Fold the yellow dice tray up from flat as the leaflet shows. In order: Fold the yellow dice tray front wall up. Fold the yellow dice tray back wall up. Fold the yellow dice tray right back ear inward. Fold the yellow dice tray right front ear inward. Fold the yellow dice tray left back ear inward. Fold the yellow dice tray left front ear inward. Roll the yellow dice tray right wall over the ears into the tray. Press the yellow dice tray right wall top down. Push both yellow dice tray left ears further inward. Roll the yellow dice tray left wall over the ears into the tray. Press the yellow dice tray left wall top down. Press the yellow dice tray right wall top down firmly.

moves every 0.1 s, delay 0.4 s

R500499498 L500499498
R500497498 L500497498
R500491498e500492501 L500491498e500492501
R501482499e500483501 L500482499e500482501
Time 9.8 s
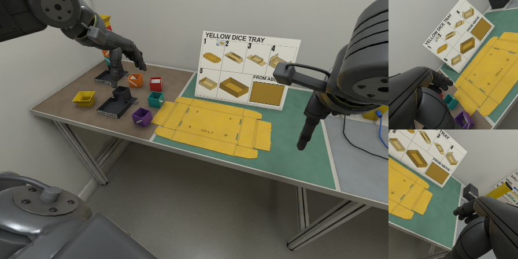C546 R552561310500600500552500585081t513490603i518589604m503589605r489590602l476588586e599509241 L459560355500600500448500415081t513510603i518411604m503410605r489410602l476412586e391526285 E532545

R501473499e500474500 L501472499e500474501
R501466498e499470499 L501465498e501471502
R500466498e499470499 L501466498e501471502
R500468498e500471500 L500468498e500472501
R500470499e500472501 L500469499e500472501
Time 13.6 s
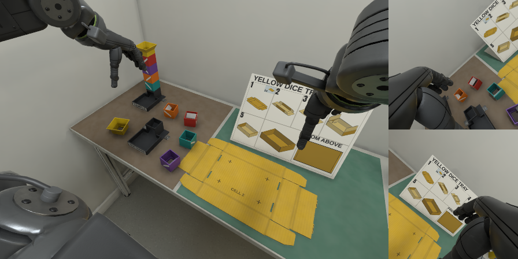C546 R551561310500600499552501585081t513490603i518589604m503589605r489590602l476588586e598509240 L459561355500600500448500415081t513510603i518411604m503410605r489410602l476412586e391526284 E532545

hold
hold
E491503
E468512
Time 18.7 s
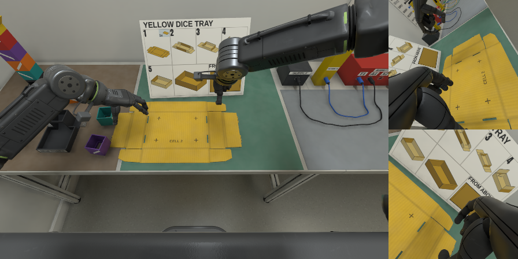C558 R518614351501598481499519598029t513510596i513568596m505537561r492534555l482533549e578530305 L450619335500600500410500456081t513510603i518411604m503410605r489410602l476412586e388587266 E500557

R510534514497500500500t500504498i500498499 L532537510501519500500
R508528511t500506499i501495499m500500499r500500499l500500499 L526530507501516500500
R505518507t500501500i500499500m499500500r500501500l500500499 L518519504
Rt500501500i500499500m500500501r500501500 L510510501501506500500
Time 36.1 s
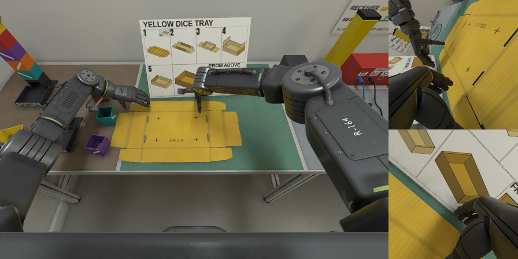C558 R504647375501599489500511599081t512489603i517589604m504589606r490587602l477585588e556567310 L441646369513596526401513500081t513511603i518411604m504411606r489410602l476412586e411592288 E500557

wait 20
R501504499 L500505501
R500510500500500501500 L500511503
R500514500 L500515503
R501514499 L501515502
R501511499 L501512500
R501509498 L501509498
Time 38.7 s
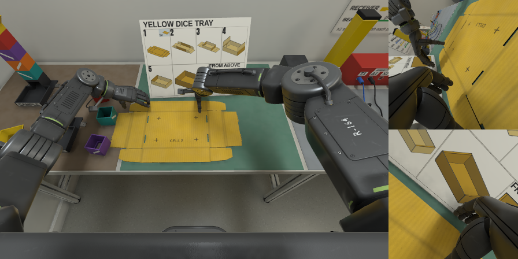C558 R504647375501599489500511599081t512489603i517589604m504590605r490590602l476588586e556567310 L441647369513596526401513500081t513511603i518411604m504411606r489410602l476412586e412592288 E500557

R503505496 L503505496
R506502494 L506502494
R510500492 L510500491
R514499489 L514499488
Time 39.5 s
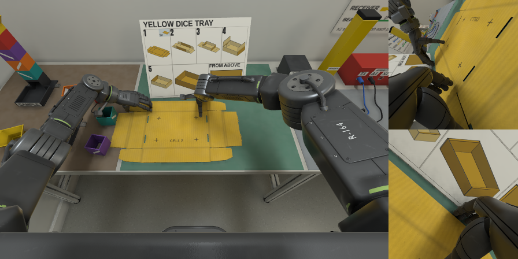C558 R506653374500599490499510599081t512489603i517589604m504590605r490590602l476588586e556571309 L442653369513596526401513500081t513511603i518411604m504411606r489410602l476412586e415593289 E500557

R523500476 L523500475
R520499476e525493496 L521500475
R516499477 L516500476
R511499479 L512500479t502498501
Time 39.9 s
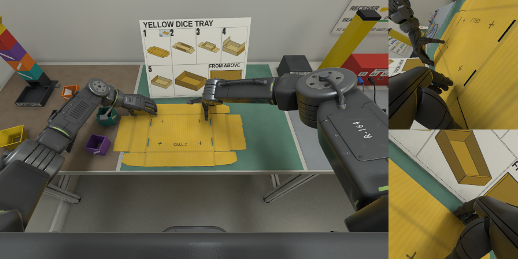C558 R512653369500599490499510599081t512489603i517589604m504590605r490590602l476588586e564569309 L448653364512596527401513500081t512511603i518411604m504411606r489410602l476412586e412597284 E500557

R507500485 L507500485
L504500491t503498501
hold
hold
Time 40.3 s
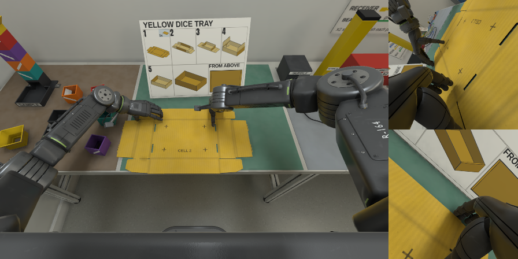C558 R518653362500599490499510599081t512489603i517589604m504590605r490590602l476588586e573567308 L454653356513596527401513500081t511512603i518411604m504411606r489410602l476412586e408600278 E500557

Lt503498501
hold
Lt504497501
Rm499499500
hold
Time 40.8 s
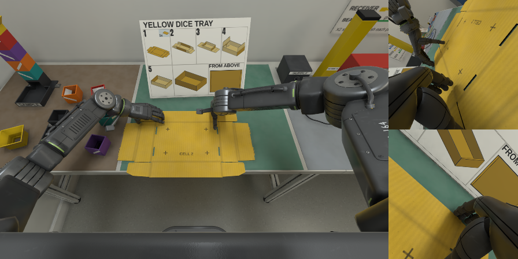C558 R519653360500599489499511599081t512489603i517589604m504590605r490590602l476588586e576566307 L456653354513596526401513500081t512511603i518411604m504411606r489410602l476412586e406600276 E500557

Lt504497501
Rm500499500
hold
Lt505496502
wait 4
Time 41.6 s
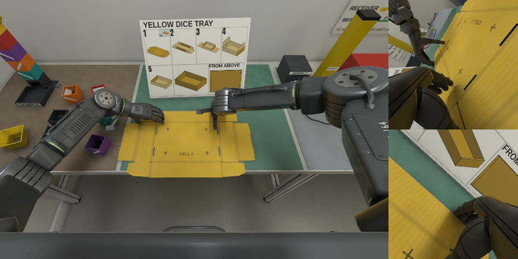C558 R519653360500599489499511599081t512489603i517589604m503590605r490590602l476588586e576566307 L456653354513596526401513500081t512511603i518411604m504411606r489410602l476412586e406600276 E500557

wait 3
Rm501499501 Lt503497501
hold
hold
Lt503498501
Lt504498501
hold
Lt503497501
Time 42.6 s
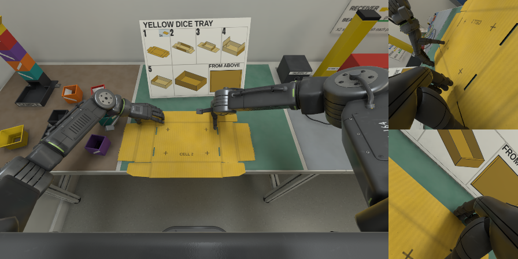C558 R519653360500599489499511599081t512489603i517589604m504589606r490590602l476588586e576566307 L456653354513596526401513500081t513510603i518411604m504411606r489410602l476412586e406600276 E500557

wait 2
Lt503497501
Rm499500499
hold
B496500500
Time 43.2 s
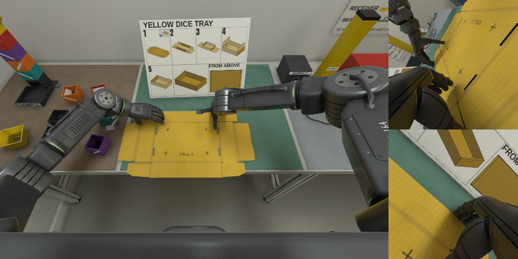C557 R519653360500599489499511599081t512489603i517589604m504589606r490590602l476588586e576566307 L456653354513596526401513500081t513511603i518411604m504411606r489410602l476412586e406600276 E500557

B484500500
B470500500
B463500500
Rm501497502 Lt508497502 B468500500
B482500500
Rm500500501 Lt501500500
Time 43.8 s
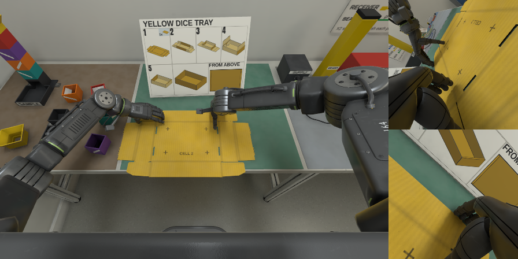C558 R519653359500599489499511599081t512489603i517590604m503592604r490590602l476588586e576566305 L456653353512596526401513500081t509511603i518411604m504411606r489410602l476412586e406600274 E500557

Lt497502499
Rm500501499 Lt496502499
Lt495501500
Rm500506499 Lt496500500
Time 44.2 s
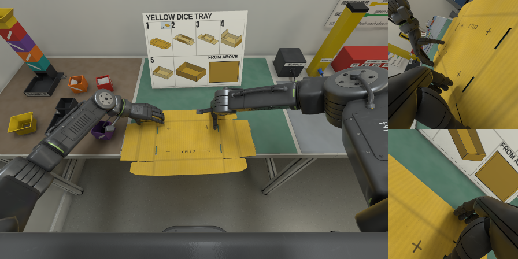C557 R519652361500600490499510600081t512489603i517589604m503589605r490590602l476588586e576567309 L456652355513595527401513500081t516509604i518411604m504411606r489410602l476412586e406601278 E500557

Rm500506499 Lt497500500
Rm500505500 Lt498500500
hold
Rm499505500
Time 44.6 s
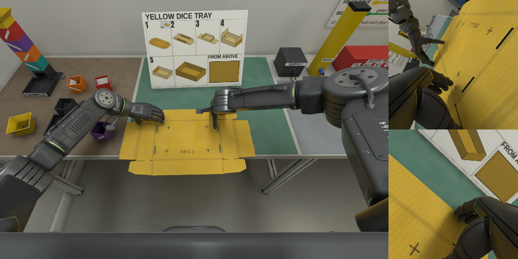C557 R519653360500600490499510600081t512489603i517589604m504586605r490590602l476588586e576566307 L456653354512596526401513499081t515511603i518411604m504411606r489410602l476412586e406600276 E500557

hold
hold
R500500500500500500500 Lt501500500
Rm500504500
hold
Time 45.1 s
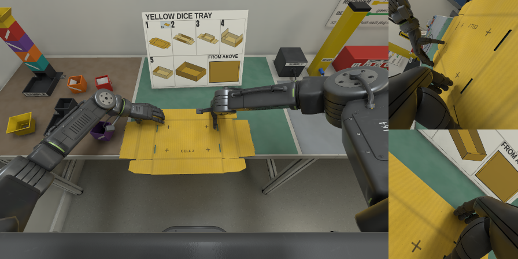C557 R519653360500600490499510600081t512489603i517589604m503590605r490590602l476588586e576566307 L456653354513596526401513500081t511511603i518411604m504411606r489410602l476412586e406600276 E500557

Lt502499500
Rm500501500
hold
R501500499m500500501
Rm500499500 L501500499t502498501
Lt503498501
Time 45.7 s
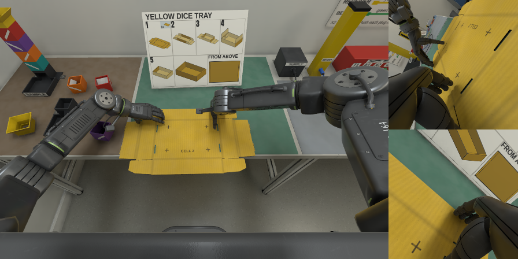C557 R519653360500600490499510600081t512489603i517589604m503592605r490590602l476588586e576566307 L456653354513596526401513500081t511511603i518411604m504411606r489410602l476412586e406600276 E500557

Rm500498500
hold
Rm500497500 Lt503497501
Rm500497501
Lt503496501
Rm500497501
Lt504496501
Lt504495501
hold
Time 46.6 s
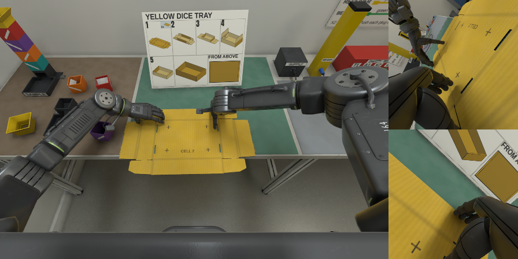C557 R519653360500600490499510600081t512489603i517589604m503591605r490590602l476588586e576566307 L456653354513596526401513500081t512511603i518411604m504411606r489410602l476412586e406600276 E500557

Lt503497500
hold
Rm501497500 Lt503498500
Lt504498501
Lt503498501
Rm500498501
hold
Lt503497500
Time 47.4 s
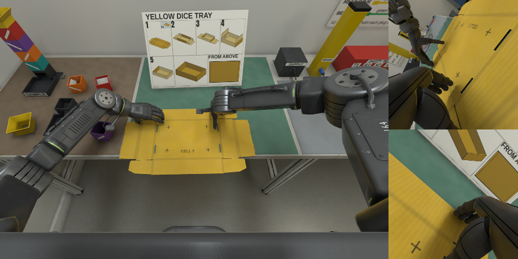C557 R519653360500600490499510600081t512489603i517589604m504589605r490590602l476588586e576566307 L456653354512596526401513500081t513509603i518411604m504411606r489410602l476412586e406600276 E500557

hold
Rm500499500
hold
hold
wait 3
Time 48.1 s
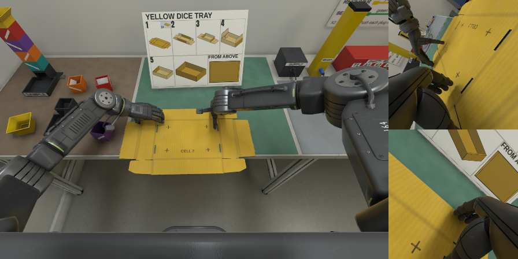C557 R519653360500600490499510600081t512489603i517589604m504589606r490590602l476588586e576566307 L456653354512596526401513500081t513509603i518411604m504411606r489410602l476412586e406600276 E500557

Rm499500500
hold
hold
hold
hold
Lt502498501
hold
Rm500501501
hold
Lt502498500
Rm500501500
hold
hold
hold
hold
hold
Rm500502499
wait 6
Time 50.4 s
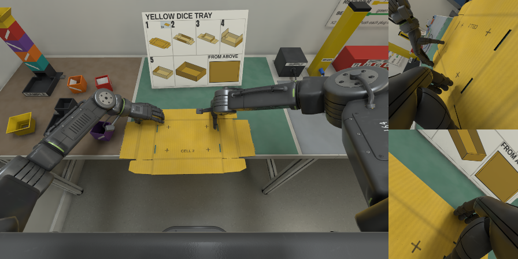C557 R519653360500600490499510600081t512489603i517589604m503589605r490590602l476588586e576566307 L456653354512596526401513500081t513509602i518411604m504411606r489410602l476412586e406600276 E500557

R500491499 L501496499
R500483497501500500500 L502492498
R498479488505498501500m500499500 L504487497499500500500
R496481475509495502500 L508485494498500501500t499502501
R493486462514493503500 L513488490497500502500t498503501
R491490455516491503500e522506490 L518493486495500503500
R490493451518491504500 L521498484494500503500t499501500
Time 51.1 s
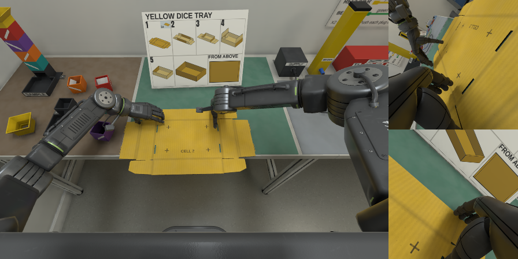C558 R519651360500600490500510600081t512489603i517589604m503591605r490590602l476588586e577565307 L456652354513596526401513500081t514508603i518411604m504411606r489410602l476412586e406600276 E500557

R490494450519490504500 L522500483493500503500
R490495449519490504500e514519487 L523501482493500503500
R490496448519490504500 L524501482493500503500
R491496448519490505500e512530482 L524501482493500504500
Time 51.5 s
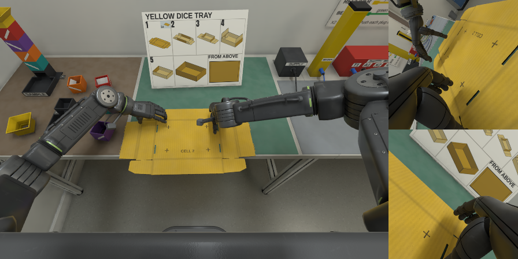C557 R517645349498600505492495600081t512489603i517589604m503590605r490590602l476588586e583564305 L460648351510597523401511499081t513510603i518411604m504411606r489410602l476412586e404599276 E500557

R491496448519490505500e515539476 L523502482493500504500
R491496448519490505500e516545469 L523502482493500504500
R491496449519491504500e514547465 L524502482493500503500
R490496449519491504500e512547461 L523501482493500503500
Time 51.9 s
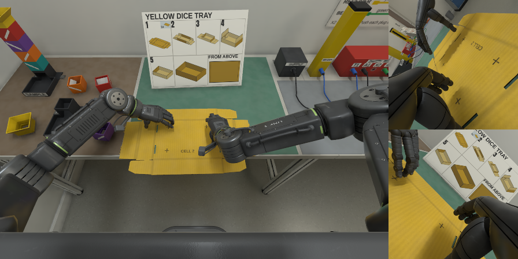C558 R514644335493597525482474595081t512489603i517589604m503590605r490590602l476588586e588570301 L467649345507599515400507498081t513511603i518411604m504411606r489410602l476412586e406600276 E500557

R491499452519491504500e510545459 L523502482493500503500
R494515464518494505500e507544457 L520506485494500503500
R497531478516496505500e502542458 L517510488495500502500
R500536494511498504500e499533465 L512513492
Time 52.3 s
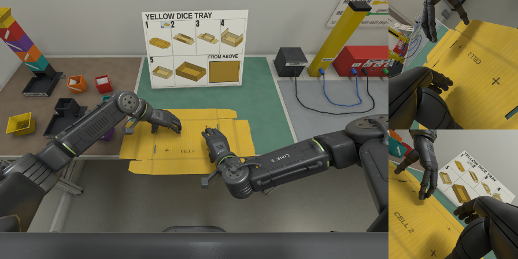C557 R511642321486590540475457587081t512489603i517589604m503590605r490590602l476588586e593583293 L473650341503600509400503498081t513511603i518411604m504411606r489410602l476412586e408601278 E500557

R501529505507499502500e499523474 L508513495
R501517507 L504510497
hold
L501505498500500501500m500498500
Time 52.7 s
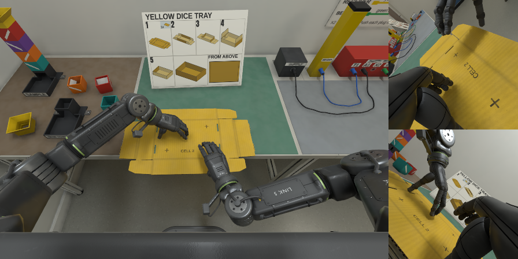C557 R508646310478579557472439574081t512489603i517589604m503590605r490590602l476588586e595597280 L480652336500600501400500498081t513511603i518411604m504411606r489410602l476412586e411602279 E500557

Lm500498500
hold
Lm500497501
Rt501501500
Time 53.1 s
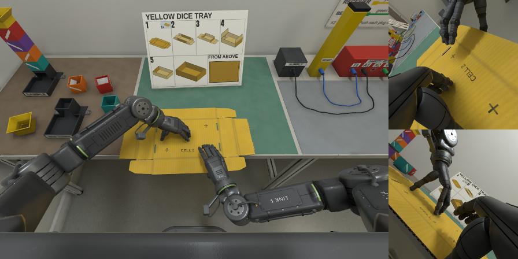C557 R509652312477576560472435571081t512489603i517589604m503590605r490590602l476588586e595602274 L481654335501600501400501498081t513511603i518411604m503412605r489410602l476412586e413603280 E500557

R500500500 Lm500496501
hold
Lm500495500
Rt499499500
hold
Lm500494500
R501499499
R501497499e503501495
R502494500
R502491500e506501491
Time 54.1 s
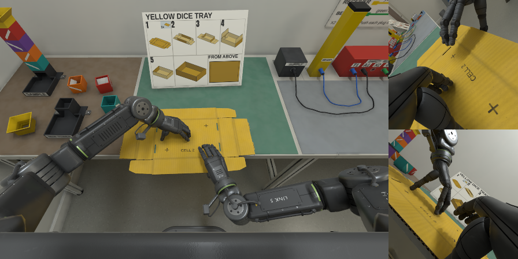C557 R509652312477576560472435571081t513489603i517589604m503590605r490590602l476588586e595602274 L482654335501600501400501497081t513511603i518411604m503412605r489410602l476412586e413603279 E500557

R502488502499501500500t500501500 Lm499499501
R501487503498501500500e506500493
R500487506494503498500t500503501e504501494 Lm500501501
R500487509490505497500e501503494 Lm500503501
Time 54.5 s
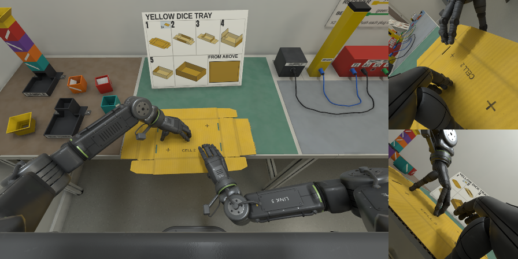C557 R509651312477576560472435571081t513488603i517589604m503590605r490590602l476588586e596603273 L482654335501600501400501497081t513511603i518411604m503408605r489410602l476412586e413603279 E500557

R500488512487507495500t500505501e498504496 Lm501504502
R500489513485508495500t500507502e495505498 Lm502505502
R500490515484509495500t500509503e492506501 Lm503506502
R500492516482509495500t500502501 Lm503507502
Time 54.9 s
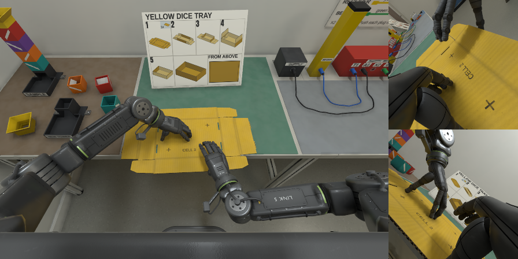C557 R509648313478578559473437573081t513487602i517589604m503590605r490590602l476588586e597603271 L482654335501600501400501497081t513511603i518411604m502406605r489410602l476412586e413603279 E500557

R500493516482509496500t500499500 Lm503509502
R501494517481509496500 Lm504510502
R502496518481509496500 Lm504510502
R500497519481509497500t500499500e481509506 Lm504511502
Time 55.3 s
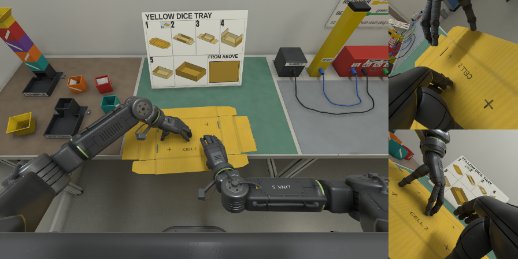C557 R510645318488588546477453585081t513492604i517589604m503590605r490590602l476588586e596604270 L482654335501600501400501497081t513511603i518411604m501405605r489410602l476412586e413603279 E500557

R492494518484507498500e462539473 Lm503511502
R495495516486507499500e437565432
R502499513488507499500e410570410 Lm503512502
R513507511487508498500e392555410
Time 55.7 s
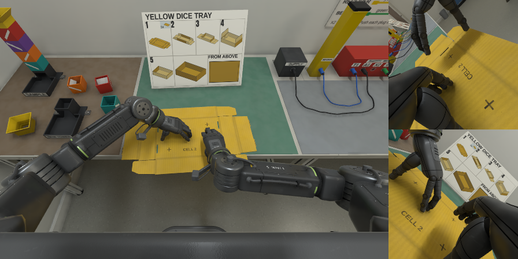C557 R510644323495596527484472595081t513490603i517589604m503590605r490590602l476588586e592604274 L482654335501600501400501497081t513511603i518411604m503407605r489410602l476412586e413603279 E500557

R516512511487509497500e384532429 Lm502512502
R514514510488508497500e402512456
R509512509492505497500 Lm500509502
R504507508
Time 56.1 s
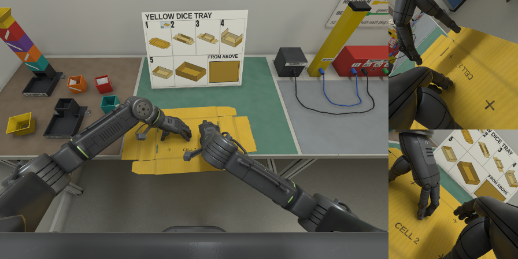C557 R507642328497599512490487599081t513489603i517589604m503590605r490590602l476588586e576619261 L482654335501600501400501497081t513511603i518411604m504409605r489410602l476412586e413603279 E500557

R502504508e494499507
R501501507
Lm499509502
R500500502 Lm499508502
